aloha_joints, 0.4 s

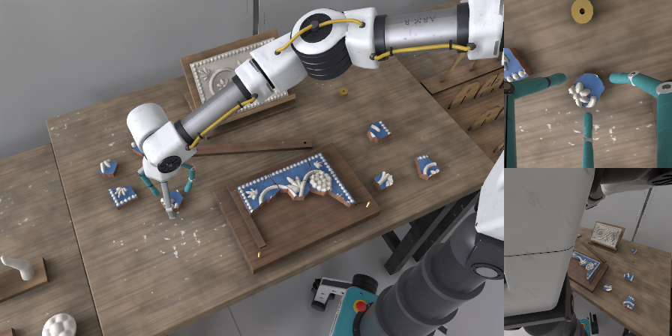R joints 71 -2 -109 46 88 -64 -131, 662 29 27, 0 0 -100, -100 -4 0, 75, tips 0 -44 199, 38 22 200, -38 22 199. Torso joints 537. Base. Camera 264 446 997, 21 -50 -84, -92 -39 0
[1.246, -0.036, -1.899, 0.800, 1.537, -1.121, -2.280, 0.43, 0.000, -0.044, 0.199, 0.038, 0.022, 0.200, -0.038, 0.022, 0.199, 0.537, 0.000, 0.000, 0.000]

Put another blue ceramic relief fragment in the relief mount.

[1.223, -0.055, -1.897, 0.755, 1.531, -1.111, -2.300, 0.43, 0.000, -0.044, 0.199, 0.038, 0.021, 0.200, -0.038, 0.022, 0.199, 0.537, 0.000, 0.000, 0.000]
